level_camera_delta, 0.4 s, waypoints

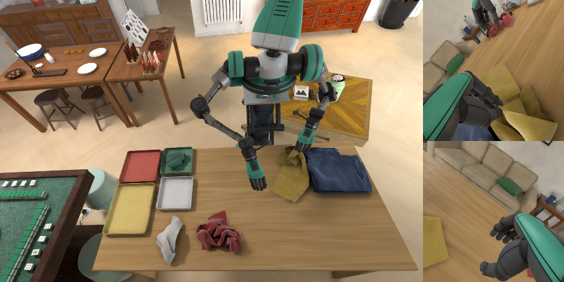R 161 963 470, 19 98 -11, 16 -14 -98, 50, tips 15 14 125, 21 79 125, 4 80 126, -13 80 121, -28 82 110. L 401 992 677, -7 99 -11, 54 13 83, 0, tips 16 -37 125, 23 -49 125, 4 -51 126, -13 -47 122, -28 -48 110. Base. Camera 1108, -7 79 61, 100 9 0

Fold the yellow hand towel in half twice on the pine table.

R500500500500500500499t500500500i500500500m500500500l500500500 L501556514504496498500t502478491i496512494m501507497r500500500l500500500 B500500500
